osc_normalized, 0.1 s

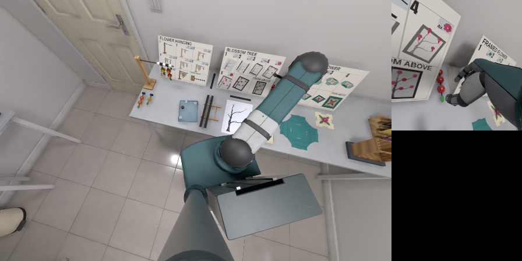R 479 -569 156, 9 0 -100, 49 -87 5, 25, tips 15 19 124, 15 74 125, 6 43 74. Base. Camera -6 160 915, 35 -8 -93, -22 -97 0

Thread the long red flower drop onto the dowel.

[0.027, -0.058, -0.121, -0.006, 0.008, 0.003, 0.48, 0.000, 0.000, 0.000, 0.000, 0.000, 0.000, 0.000, 0.000, 0.000, 0.000, 0.000, 0.000]
